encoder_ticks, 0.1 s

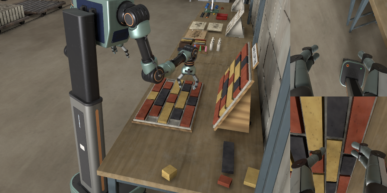R joints 7 9 98 9 -104 52, 456 -285 934, 1 0 -100, 63 -78 0, 65, tips 0 -42 145, 12 41 146, -12 40 146. L joints -17 9 132 -1 -92 102, 400 291 1010, 39 14 -91, 16 -98 -8, 102, tips 0 60 146, 12 -59 147, -12 -59 147. Torso joints 879. Base. Camera -922 -1329 1791, 61 63 -48, 72 -69 0
2129,2151,3158,2155,866,2641,65,0,-42,145,12,41,146,-12,40,146,1860,2151,3550,2037,997,3210,102,0,60,146,12,-59,147,-12,-59,147,879,0,0,2048

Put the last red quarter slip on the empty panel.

2038,2249,3241,2258,873,2634,66,0,-42,145,12,41,146,-12,41,146,1860,2150,3550,2036,997,3210,102,0,59,145,12,-59,147,-12,-59,147,879,0,0,2048
